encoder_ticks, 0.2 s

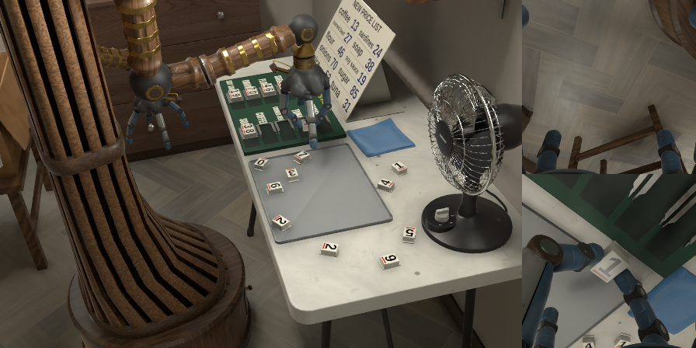R joints 72 -16 -65 111 -14 -103 9, 490 -197 824, 0 1 -100, 94 -35 0, 23, tips 0 -22 178, 117 0 176, 0 21 178, -116 0 177. L joints -1 -30 23 89 13 -62 65, 198 419 567, 0 0 -100, 0 -100 0, 195, tips 0 110 179, 110 0 179, 0 -110 179, -110 0 179. Torso joints 508. Base. Camera -242 -1572 1774, 31 75 -58, 90 -44 -8
2867,1870,1306,3307,1886,871,2152,23,0,-22,178,117,0,176,0,21,178,-116,0,177,2033,1706,2314,3065,2195,1342,2784,195,0,110,179,110,0,179,0,-110,179,-110,0,179,508,0,0,2048

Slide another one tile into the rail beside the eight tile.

2872,1826,1320,3320,1842,885,2223,9,0,-15,175,116,0,177,0,12,173,-117,0,177,2033,1706,2314,3064,2195,1342,2784,195,0,110,179,110,0,179,0,-110,179,-110,0,179,508,0,0,2048
